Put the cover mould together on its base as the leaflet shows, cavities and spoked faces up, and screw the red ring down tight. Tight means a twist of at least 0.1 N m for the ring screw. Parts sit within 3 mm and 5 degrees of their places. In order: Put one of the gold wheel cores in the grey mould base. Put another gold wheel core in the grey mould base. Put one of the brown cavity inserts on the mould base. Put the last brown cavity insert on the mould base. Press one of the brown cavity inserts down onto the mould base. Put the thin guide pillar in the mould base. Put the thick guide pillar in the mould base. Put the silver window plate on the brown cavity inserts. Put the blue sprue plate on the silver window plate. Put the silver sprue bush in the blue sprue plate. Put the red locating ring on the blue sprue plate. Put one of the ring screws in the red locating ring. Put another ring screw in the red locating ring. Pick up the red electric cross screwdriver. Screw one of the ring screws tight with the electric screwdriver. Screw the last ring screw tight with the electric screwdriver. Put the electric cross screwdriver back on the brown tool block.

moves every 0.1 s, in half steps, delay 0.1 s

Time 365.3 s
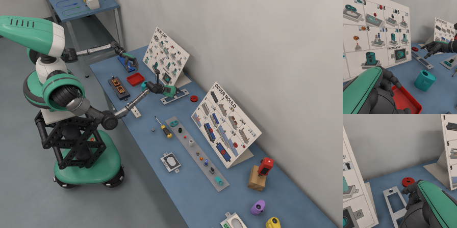C551 R504792537510578561598500483070t515488623i515603624m506544574r490540566l479539560e409776461 L429784585515561422402499481030t515484624i515422625m506457574r490460566l479461560e316766599

hold
hold
hold
hold
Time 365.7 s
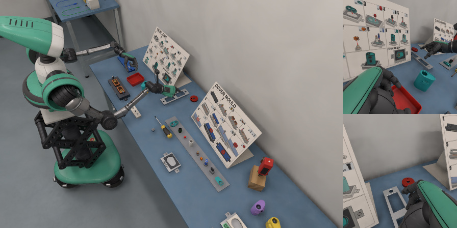C551 R503792537511578561598500483070t515488623i515603624m506544574r490540566l479539560e409776461 L429784585515561422402499481030t515484624i515422625m506457574r490460566l479461560e316766598

hold
R498482500498506500500t500502501i500497501
R498466500496510500500t500504501i500495501e512490503
R498446500494518501500t500505501i500495501e524482504
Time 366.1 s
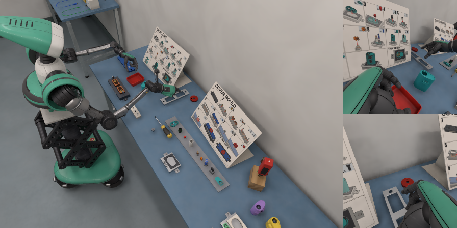C551 R503789537513579560598500479067t515490624i515600626m506544574r490540566l479539560e410775462 L429784585515561422402499481030t515484624i515422625m506457574r490460566l479461560e316766598

R498438500492524503500t500507501e527478513
R496442502490530505500e527474527
R496452504488532505500e529470527
R498472504488534505500e531468525
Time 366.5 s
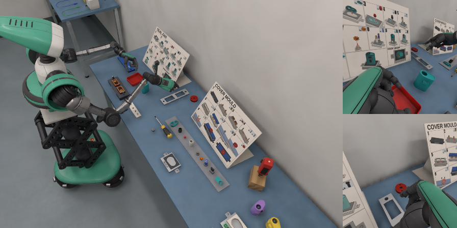C551 R503779537520582553593500463057t515497626i515593627m506544574r490540566l479539560e414772464 L429784585515561422402499481030t515484624i515422625m506457574r490460566l479461560e316766598

R498488504489536507500t500500499i500504498e529468525
R498498504489536507500t500499500i500507498e527466527
R498498504491534507500t500504501i500502500m500500499r500500499l500500499e525464530
R498506504491534507500t500501500i500506499m500499500r499500500l500501500e521462530
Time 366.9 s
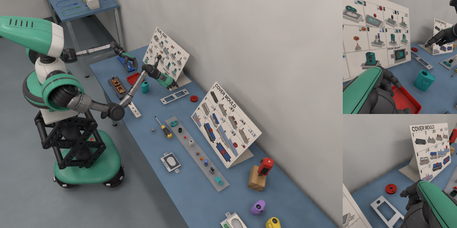C551 R503777537529587540581500441057t515497625i515594627m506544574r490540566l479539560e419766469 L429784585515561422402499481030t515484624i515422625m506457574r490460566l479461560e316766599

R498514504491534509500i500502499l500501500e518464534
R500526502491532509500t500498499i500501499m500500501l500500501e508472537
R502540502493528507500i500501499e500480538
R500546504495522507500r501500500
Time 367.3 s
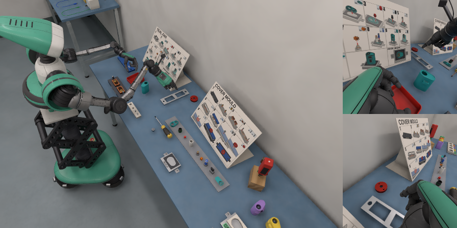C551 R503781537532591528565500424056t515498624i515594627m506543574r489540566l479539560e423759476 L429784585515561422402499481030t515484624i515422625m506457574r490460566l479461560e316766599

R500548502495520507500i500504498
R500542502496516504500t500502500i500507498l500500499
R500532502498512502500t500507501i500502500m500500498r500500499
R500518500t499500500i500504498m500500499r499500500
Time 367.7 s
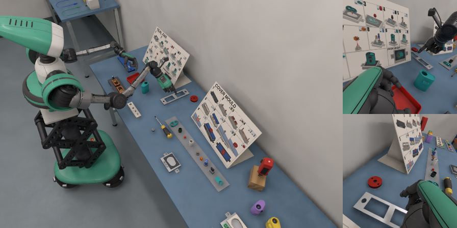C551 R504790537532592521555500416056t515498624i515595627m506544574r490540566l478539560e422756482 L429784585515561422402499481030t515484624i515422625m506457574r490460566l479461560e316766598

R500506500t500498500m500500501
Ri500502499m500500501
Ri500500499
Ri500499500l501500500
R502508498
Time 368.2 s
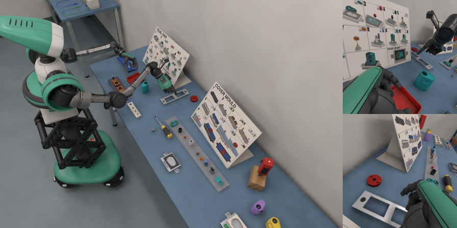C551 R504791537532593520553500415057t515498625i515596625m506544574r490540566l478539559e421756484 L429784585515561422402499481030t515484624i515422625m506457574r490460566l479461560e316766598

R508522495
R513538491498502500500
R517548490
R518550494500502500500
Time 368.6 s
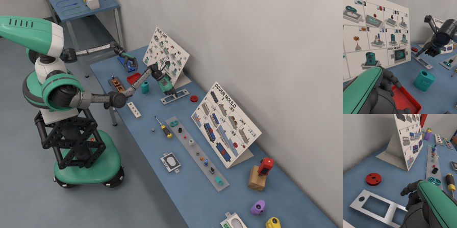C551 R505797536532593519553500415057t515498625i515596625m506544574r490540566l479539559e421756484 L429784585515561422402499481030t515484624i515422625m506457574r490460566l479461560e316766598

R516544498
R512532501t500504500i500495500
R508524501
R504514502t500504500i500495500
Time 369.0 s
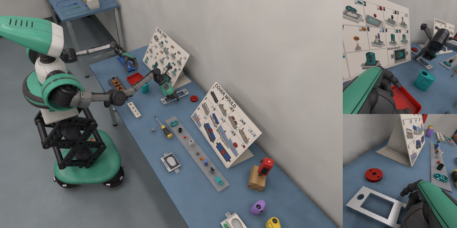C551 R508806535532593519552500415052t515501625i515592625m506544574r490540566l479539559e421754487 L429784585515561422402499481030t515484624i515422625m506457574r490460566l479461560e316766598

Rt500504500i500495500
Rt500504500i500495500
Rt500504500i500495500
R500500500t500504500i500495500
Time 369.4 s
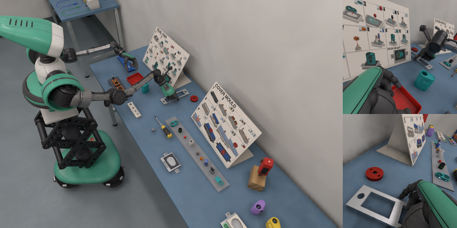C551 R509807536532593519552500415045t515505625i515587625m506544574r490540566l479539559e421753487 L429784585515561422402499481030t515484624i515422625m506457574r490460566l479461560e316766598

Rt500504500i500495500
Rt500504500i500495500
Rt500504500i500495500
Ri500495500
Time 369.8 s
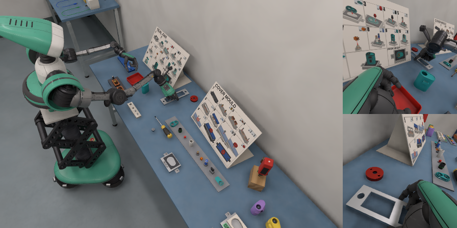C551 R509807536532593519552500415039t515509625i515581625m506544574r490540566l479539559e421753487 L429784585515561422402499481030t515484624i515422625m506457574r490460566l479461560e316766598

Rt500499500i499500500
Rt500507500i500493500m500500499r500500499
Rt500515499i501485498m500500497r501500497l500500497
Rt501521497i502479496
Rm500500497r500500497l501500497
Rt501521497i502479496m500500497r500500497l501501498
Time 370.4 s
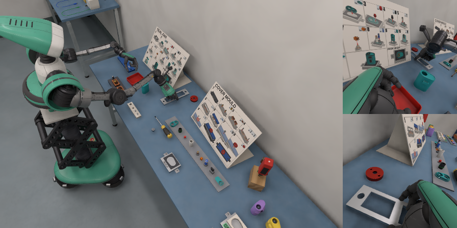C551 R509807536532593519552500415035t515511624i515578625m506544571r490540563l479539556e421753487 L429784585515561422402499481030t515484624i515422625m506457574r490460566l479461560e316766598

Rm500500497r500500497l501501498
Rm500500497r500500497l500500498
R498490500m500500497r500500497l500500498 L492498505500498500500
R496472498500498500500 L477496512500496500500
R489454495500492500500m500500497r500501498l500501498 L456490526500492500500
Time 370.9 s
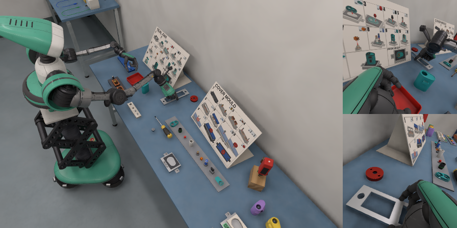C551 R509807536532593519552500415035t515511624i515578625m506544567r490540559l479540554e421753487 L429784585515561422402499480030t515484624i515422625m506457574r490460566l479461560e316766599

R477442490500480500500 L438486538498488498500
R465440487500470500500m500500497r500501498 L420482548498484498500
R458440486500464500500e503542425 L409484555498482498500
R454442486500460500500m500501498r499501499l500501499e503532427 L407482558498480498500
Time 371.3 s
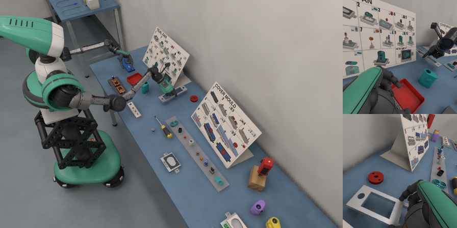C551 R504795535528593524565500424035t515511624i515578625m506544564r491541557l479541552e421762475 L415781594524560423404500470030t515484624i515422625m506457574r490460566l479461560e298763601

R454444486500458500500 L413484553496482498500
R453446489500460500500 L424484546496486498500
R449452493500460500500r500502499 L436488539498488498500
R446458499500460500500 L449490531498490500500
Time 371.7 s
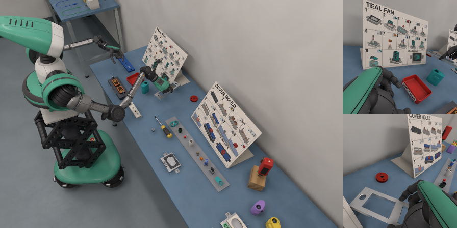C551 R494784533521593531583500444035t516511624i514578625m506545562r490541556l478542551e420766462 L399778605534558426409500459030t515484624i515422625m506457574r490460566l479461560e281757599

R442462506500458500500 L462492524498494500500
R435468513500458502500 L476496517498496500500
R430476519500460502500
R424484528500460500500e494508479 L496500500
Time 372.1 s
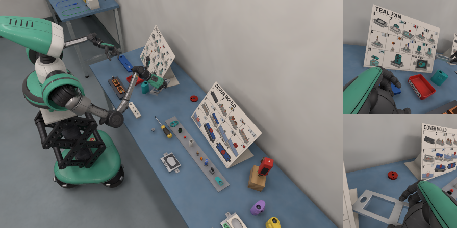C551 R483778535512593535594500467035t516511624i514578625m506545562r490543556l478542551e419768457 L393777609537557427411500455030t515484624i515422625m506457574r490460566l479461560e277756598

R417492532500460500500e492508483
R411496535500460500500e491510487
R403498536500460502500
R401496534500458502500
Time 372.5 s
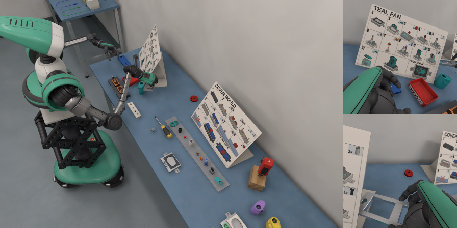C551 R465776542501593537600500497035t515511624i514578625m506545562r490543556l478542551e417771453 L393777610537557427411500455030t515484624i515422625m506457574r490460566l479461560e277756598

R397496530500458502500t499521497i503479496
R392496527502458502500
R388498525502458502500
R386500524500460502500
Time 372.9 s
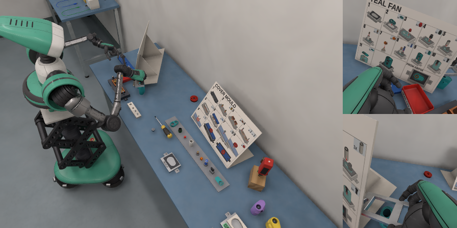C551 R443776549490593536597501525035t516511624i514579625m506545562r490543556l478542551e413773452 L393777610537557427411500455030t515484624i515422625m506457574r490460566l479461560e277756598

R386502522500462502500e488508503
R393508519500468502500
R403516518500474500500
R419526516500482500500
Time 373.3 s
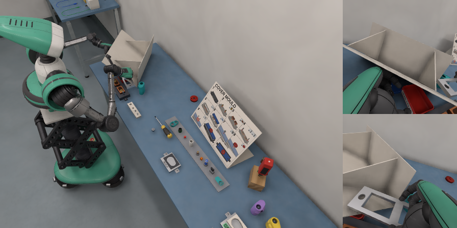C551 R423777553482593533589501546035t514511624i515579625m506545562r490543556l478542551e411775453 L392777610537557427411500455030t515484624i515422625m506457574r490460566l479461560e277756598

R437534512
R459538508
R474538505
R488528501
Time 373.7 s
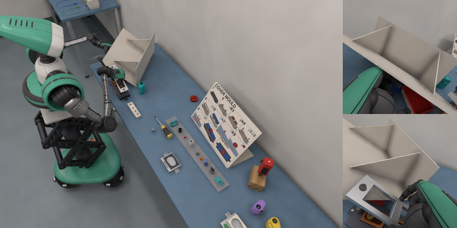C551 R410783556479593531585501553035t513512624i515579625m506545562r490543556l478542551e407778453 L392777610537557427411500454030t515484624i515422625m506457574r490460566l479461560e277756598

R496514500t503520498
hold
hold
hold
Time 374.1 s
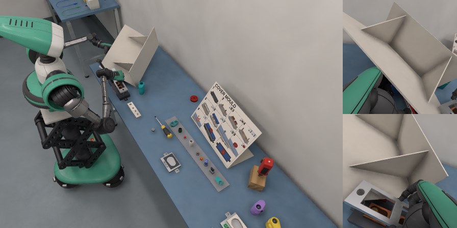C551 R408787557479593531585502553035t513511624i515578625m506545562r490543556l478542551e405779452 L392777610537557427411500455030t515484624i515422625m506457574r490460566l479461560e277756598

R500496498t504521497
R500490498
R500486500
R498484500
R498484500
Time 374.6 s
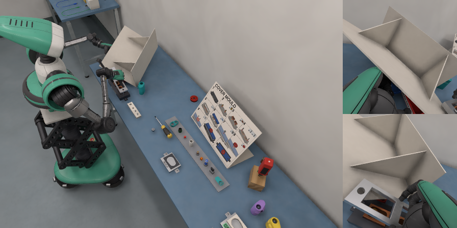C551 R408785556479593531585502553035t513511624i515579625m506545562r490543556l478542551e406779453 L393777610537557427411500455030t515484624i515422625m506457574r490460566l479461560e277756598

R498484500
R498486500t505521497
R498486500
R498486500
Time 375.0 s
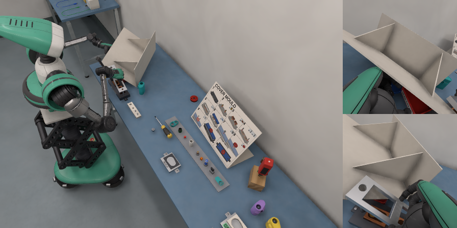C551 R408782556479593531585502553035t515511624i515579625m506545562r490543556l478542551e406778454 L393777610537557427411500455030t515484624i515422625m506457574r490460566l479461560e277756598

R498486500
Rt500521497
R500496500
hold
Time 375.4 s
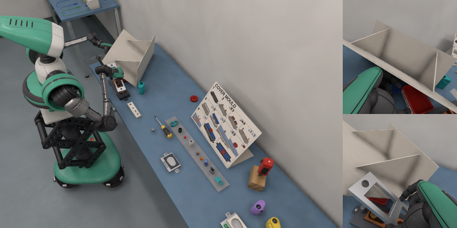C551 R408780557479593531585502553035t517512624i514579625m506545562r490543556l478542551e407778456 L393777610537557427411500454030t515484624i515422625m506457574r490460566l479461560e277756598

hold
hold
R498484498
R500470496t498520497
R510464477500500498500
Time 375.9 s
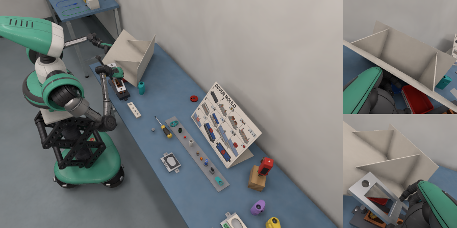C551 R408778557479593531585502553035t517511624i514579625m506545562r490543556l478542551e407778457 L393777610537557427411500454030t515484624i515422625m506457574r490460566l479461560e277756598

R524472455496500496500e521486474 Li500500501
R536482436493500495500e523486451
R541490430493498495500e520486438
R545500429491498495500t503521498e513486432
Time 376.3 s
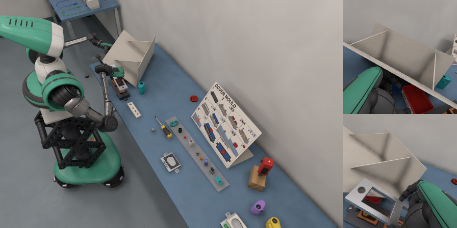C551 R413773547481594529585501553035t514511624i515578625m506545562r490543556l478542551e411775448 L392777610537557427411500455030t515484624i515422626m506457574r490460566l479461560e277756598

R550502433489498493500e513482432
R554506438489498493500e512478435 Li500500499
R557510442489498491500
R561514446487498491500
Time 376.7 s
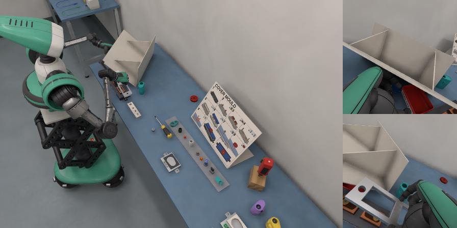C551 R423774533485596522584501554035t515511625i515578625m506545562r490543556l478542551e413771435 L392777610537557427411500455030t515484624i515423626m506457574r490460566l479461560e277756598

R561516448487498491500
R563518449487500491500
R563518449487500489500
R566518453487498489500
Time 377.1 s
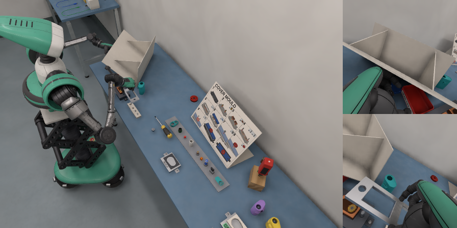C551 R436778522491599513583500555035t515511625i515578625m506545562r490543556l478542551e414766424 L393777610537557427411500454030t515484624i515422625m506457574r490460566l479461560e277756598

R566520459487498489500
R571522469487498489500
R574524478487498489500
R578524494487498491500
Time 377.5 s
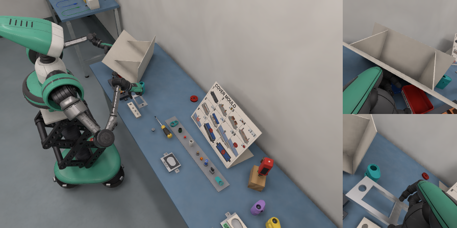C551 R448782514497600505583500556035t515511625i515578625m506545562r490543556l478542551e414762419 L392777610537557427411500454030t515484624i515422625m506457574r490460566l479461560e277756598

R577524506489500491500
R574524519489500491500
R573526523491498491500
R569530527491498493500
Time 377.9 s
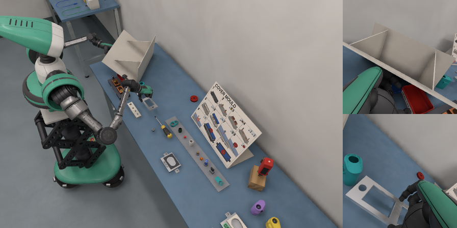C551 R464787514502600496582500557035t516511625i515578625m506545562r490543556l478542551e418762424 L393777610537557427411500454030t515484624i515422625m506457574r490460566l479461560e277756598

R565536528493498493500t500521497
R553540525495500494500 Li499500500
R538542518497500494500
R523536514
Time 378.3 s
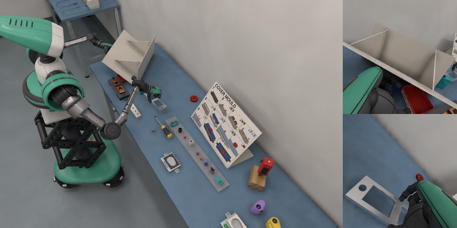C551 R477795518506599491581501558035t515511625i515578625m506545562r490543556l478542551e421763433 L393777610537557427411500454030t515484624i515422625m506457574r490460566l479461560e277756598

R513528509
R505514506 Li500501500
hold
Li501501501
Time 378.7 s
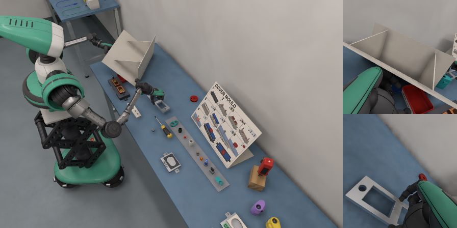C551 R481801520507599490581500558035t515511625i515578625m506545562r490543556l478542551e420764435 L393777610537557427411500454030t515484624i514422625m506457574r490460566l479461560e277756598

hold
Li501500500
R500500500502500502500
hold
R500502498504500504500
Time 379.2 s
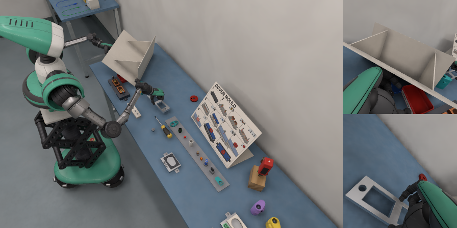C551 R481801520507599491581500558035t515511625i515578625m506545562r490543556l478542551e420764435 L393777610537557427411500455029t515484624i515423626m506457574r490460566l479461560e277756598

R500504498504500504500
R500504498505500506500
R500504498505500506500
R502502498504500504500
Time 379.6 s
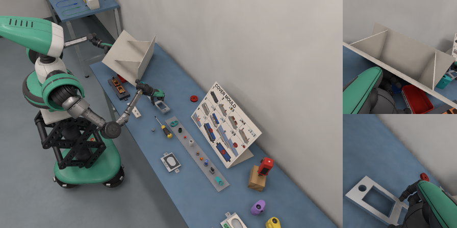C551 R481802520504600494581500558035t515511625i515578625m506545562r490543556l478542551e420765434 L393777610537557427411500455030t515484624i515423625m506457574r490460566l479461560e277756598

R502504498504500504500 Li499500500
R500502500506500503500
R500504498506500503500 Li499499500
R500506498504500504500
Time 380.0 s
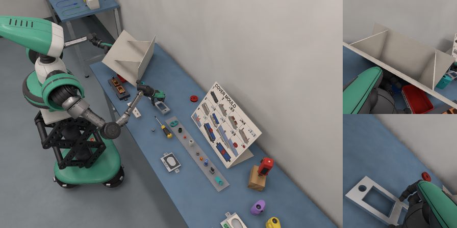C551 R481804520501600498581500558035t515511625i515578625m506545562r490543556l478542551e419765433 L393777610537557427411500455030t515484624i515422625m506457574r490460566l479461560e277756598

R500508498502500504500
R500510500502500504500
R500510500502500502500
R500510500 Li501500500
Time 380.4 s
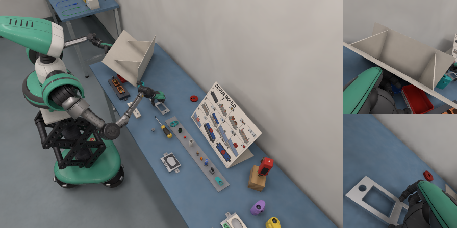C551 R481805520499600500581501558035t515511625i515578625m506545562r490543556l478542551e419765433 L393777610537557427411500454030t515484624i514422625m506457574r490460566l479461560e277756598

R500498500
Li501501500
hold
hold
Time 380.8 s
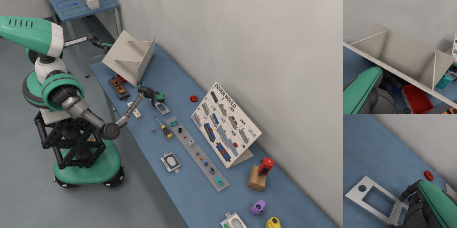C551 R481806520499600500581501558035t515511624i515578625m506545562r490543556l478542551e419765433 L392777610537557427411500455030t515484624i515422625m506457574r490460566l479461560e277756598

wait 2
Rt501513499i501487499
Rt500502500i500498500 Li499500500
R500498500t500499500i500501500
R500494500t500499500i500501500
R500480498502500502500t500498500i500502500
R498464496504502504500t500498500i500502500 Li500500499
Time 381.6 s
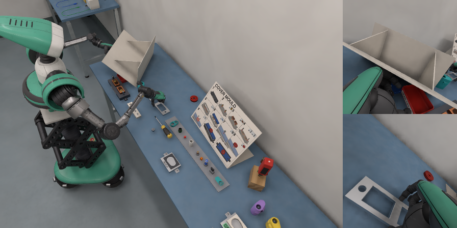C551 R481805520499600500581501558039t515509625i515580625m506545562r490543556l478542551e419765433 L392777610537557427411500454030t515484624i515422625m506457574r490460566l479461560e277756598

R491446489511506507500t500494500i500508500m500499503r500498502l500499502
R484436485519510512500t500489500i500513500m500499506r500499504l500499503
R480432482526514516500t500492500m500500507r500497505l501498506
R476434484530516517500m500500506r500499506
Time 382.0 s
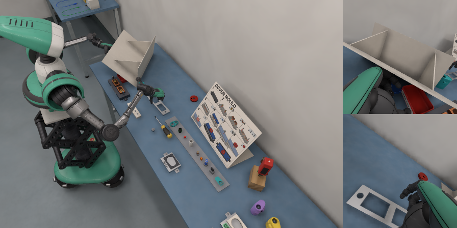C551 R479794518494599511584499554052t514500625i514591626m506544567r490542559l478541553e419764430 L392777610537557427411500455030t515484624i515423625m506457574r490460566l479461560e277756598

R471440491532518517500t501500500m500500506l500500503 Li500499501
R469446495532518515500r500500504l500500502
R466452499532520515500r500500502l500500502
R466454501531520513500m500500501r500500502l501499502
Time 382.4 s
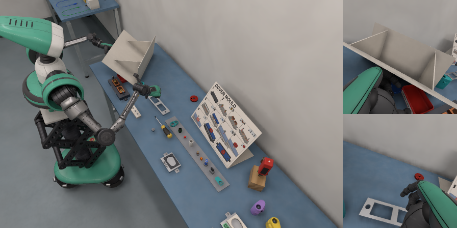C551 R473781518487593534591497542055t515499625i514594625m506544573r490540564l478540558e415764424 L392777610537557427411500455030t515484624i515421625m506457574r490460566l479461560e277756598

R464458506531520513500 Li500501500
R465460508531520511500r500500501 Li501501500
R465462510531520511500
R465464512531522511500
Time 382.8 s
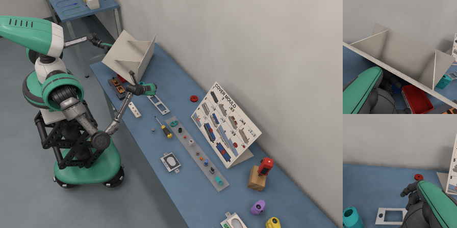C551 R466773520487582555596496528055t515499625i514594625m506544574r490540566l479539559e408768420 L392777610537557427411500455030t515484624i515422625m506457574r490460566l479461560e277756598

R464468518531522511500
R462474522531522511500
R462478526531522511500
R463482532531522511500e449538531
